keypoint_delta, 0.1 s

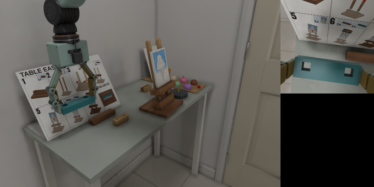R -260 340 725, 1 100 -1, 63 0 77, 149. Camera 486, -1 39 92, 100 2 0

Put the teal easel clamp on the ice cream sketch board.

R519459518515501502501499489
